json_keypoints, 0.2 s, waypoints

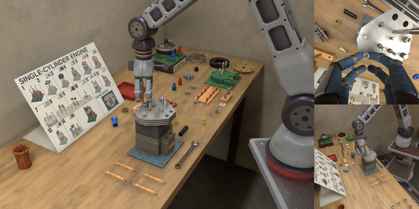R 747 -241 186, 1 8 -100, 11 99 8, 12, tips 18 -15 145, 18 13 145, -18 9 145, -18 -9 145. Base. Camera 752 756 761, -4 -85 -52, -100 5 0
{"arm": {"points": [745.3, -250.6, 305.8, 745.1, -256.3, 184.9, 748.6, -224.7, 187.6], "thumb": [18.2, -14.6, 144.7], "index": [18.4, 13.3, 144.8], "middle": [-18.4, 9.3, 144.5], "ring": [-18.4, -9.1, 144.6]}, "base": [0.0, 0.0, 0.000]}

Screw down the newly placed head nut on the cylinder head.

{"arm": {"points": [742.9, -253.0, 305.9, 743.3, -252.9, 185.5, 747.8, -233.5, 187.2], "thumb": [18.2, 10.6, 130.6], "index": [18.4, -22.3, 121.3], "middle": [-18.4, -24.4, 120.4], "ring": [-18.4, 24.6, 120.4]}}
